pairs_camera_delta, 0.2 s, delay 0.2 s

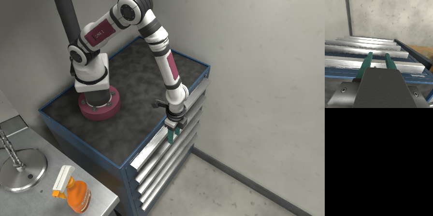R 45 112 918, 0 64 77, -58 63 -52, 36. Camera 920, 1 -64 -77

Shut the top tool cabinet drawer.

position x=+9 y=-22 z=-36 rotation rx=+0.0 ry=-0.4 rz=+0.3 grip=+43
